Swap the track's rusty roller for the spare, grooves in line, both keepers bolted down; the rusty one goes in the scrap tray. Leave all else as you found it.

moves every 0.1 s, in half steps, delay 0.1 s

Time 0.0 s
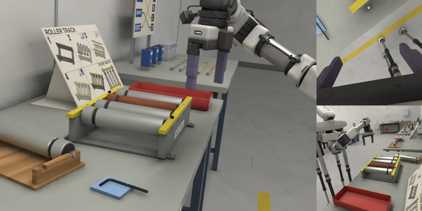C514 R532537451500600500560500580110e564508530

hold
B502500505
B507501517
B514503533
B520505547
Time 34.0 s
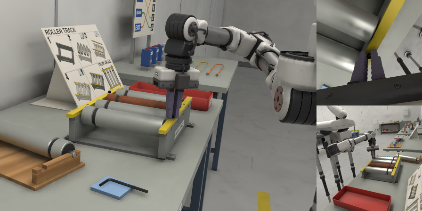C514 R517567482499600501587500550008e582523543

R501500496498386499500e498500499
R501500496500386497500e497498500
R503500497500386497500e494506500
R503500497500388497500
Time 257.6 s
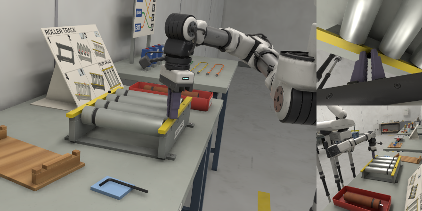C514 R517566482500600501467500594009e581524543

R500500500500610500500
R500500500502614501500
R500500500502614501500e517454486
R501500498502612501500e508478494
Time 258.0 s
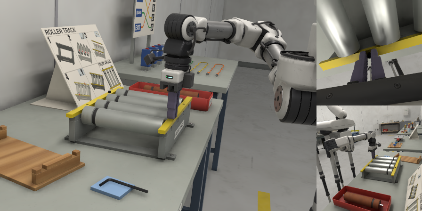C514 R517567482500600501542499591009e585512540

R501500498499612502500e503500500
R501500498499614502500e503498500
R501500498499614502500e500504500
R500500497500612500500e499502502
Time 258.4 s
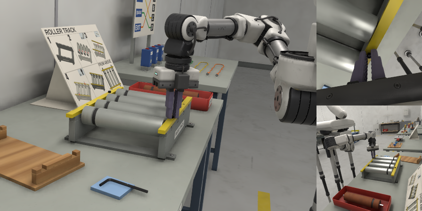C514 R517567482500600501596499529009e586509539

R498500499500612500500e499502502
R498500499500614503500e499504502
R498500499500614503500e497510503
R498500499500612503500e497508503
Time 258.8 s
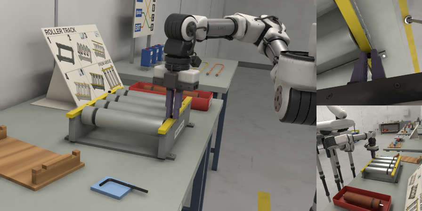C514 R517567482501600501586500449009e586510539

R498500499500612503500e501496498
R498500499500614503500e503494497
R498500499500614503500e500502500
R497500500500614500500e498498499
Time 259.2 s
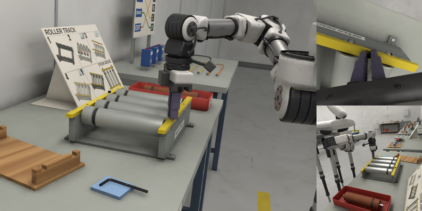C514 R517567482500600501519501402009e586509539

R497500500500614500500e497502500
R497500500502614501500e496510505
R497500500500612503500e500502500
R497500500500612503500e501498498
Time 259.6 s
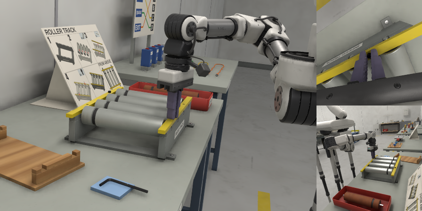C514 R517567482501600500440501420009e586510540

R499500502502614501500e503492497
R499500502502614501500e499502502
R499500502502614501500e504488495
R499500502502592501500
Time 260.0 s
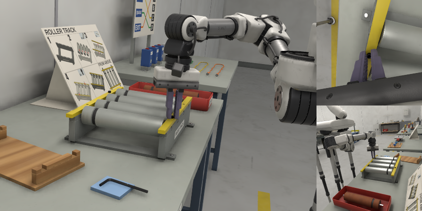C514 R517567482500600500400500491009e586510539

R499500502502548501500
R499500502500514500500
hold
hold
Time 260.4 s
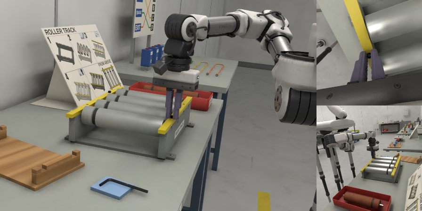C514 R517567482500600501405500533009e587506538

R499500502500500500514
R499500502500500500505
hold
hold
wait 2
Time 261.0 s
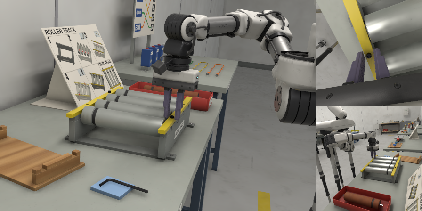C514 R517567482500600500406500533022e587506538

hold
hold
R502500501500478500500
R500500500500434500500
R501500498500400500500e479556519
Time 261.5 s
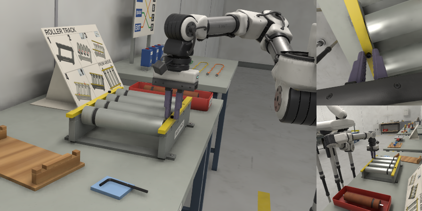C514 R517567482500600501404500527014e587506538

R500500500500388500500
R500500500500388500500
R500500500501388498500
R500500500501386498500e485528506
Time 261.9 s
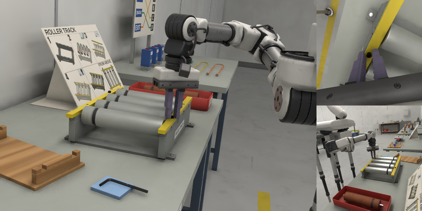C514 R517567482500600500412500452014e584518542

R498500499500386500500e495514503
R500500500500388500500e501496498
R500500500501388498500e499502502
R500500500500386497500e500496500
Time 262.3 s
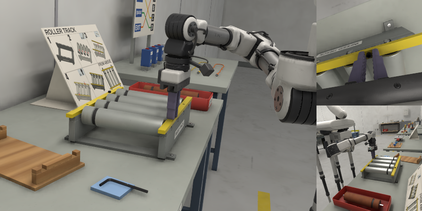C514 R517567482500600501476501403014e582522543

R500500500498386499500e498502499
R500500500500388500500e503498500
R500500500500388500500e497506500
R500500500500386500500e500502500
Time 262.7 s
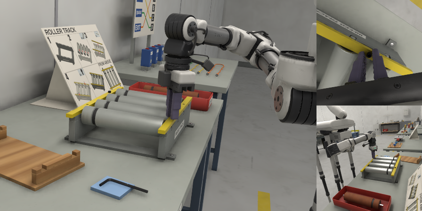C514 R517567482500600501556501417014e582522543

R500500500498386499500e504492498
R500500500500386497500e500496500
R500500500501388498500e496500499
R500500500500388500500e499506502
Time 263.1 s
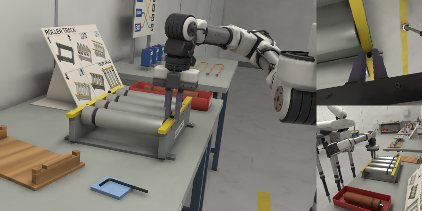C514 R517567482500600501599500487014e582522543

R500498500498386499500e506492500
R500500500498386499500e500502500
R500500500500386500500e500502500
R500500500500386500500e500502500
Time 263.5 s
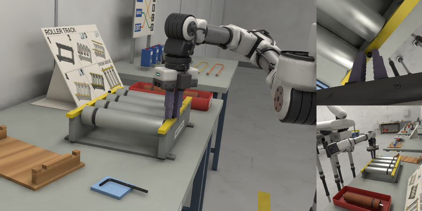C514 R517566482500600500577499564014e582522543

R500500500501388498500e502496501
R500500500501388498500
R500500500500386500500e483538504
R500500500498408499500
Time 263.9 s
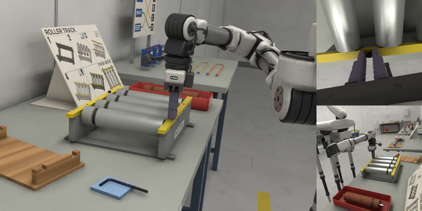C514 R517566482500600501504499600014e581524543

R500500500500452500500
R500500500501486498500
hold
hold
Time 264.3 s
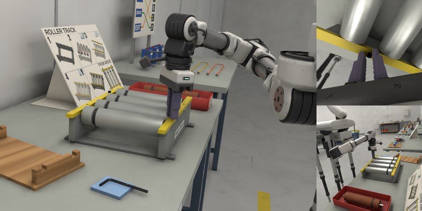C514 R517566482500600501462499592014e579529544

R500500500500500500486
hold
hold
hold
hold
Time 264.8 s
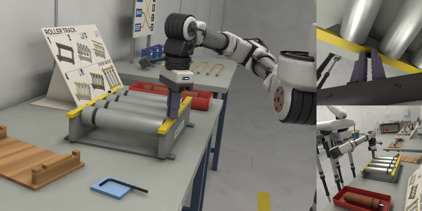C514 R517566482501600501462499592009e579529544

hold
R500500500500520500500
R500500500499562502500
R500500500500594503500
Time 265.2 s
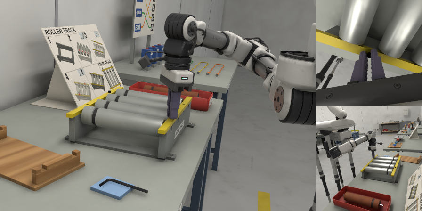C514 R517566482501600501473499596009e579528544

R500500500502604501500e521448491
R500500500500606500500
R500500500500606500500
R500500500500606500500e520446486
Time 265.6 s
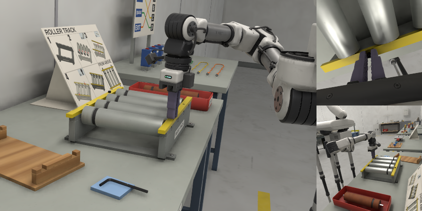C514 R517566482500600501547499588009e583518542

R500500500499606502500e517456486
R500500500500606503500e508482494
R500500500502606501500e499504502
R498500499500606500500e500498500
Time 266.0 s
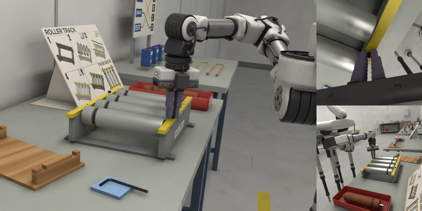C514 R517566482500600501596500529009e586510540

R498500499499606502500e501498498
R498500499500606503500e504494498
R498500499500606503500e499506502
R498500499500606503500e499504502
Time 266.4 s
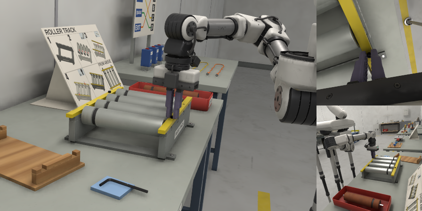C514 R517566482501600501588500453009e586510539

R498500499499606502500e499504502
R498500499500606500500e503494500
R498500499502606501500e500498500
R498500499502606501500e497506503
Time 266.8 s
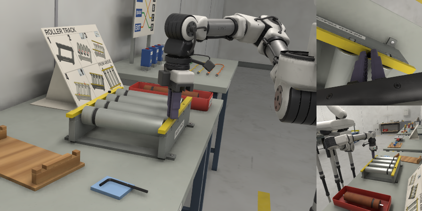C514 R517567482501600501530500404009e586510539

R497500500500606503500e500500500
R497500500500606503500e499506502
R497500500500606503500e503494497
R497500500499606502500e500500500
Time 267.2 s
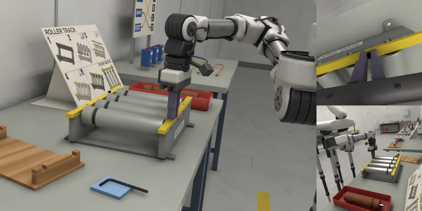C514 R517567482500600501445501416009e586510539

R499500502500606500500e500500500
R499500502502606501500e499504502
R499500502502606501500e497508503
R499500502502592501500e499502502
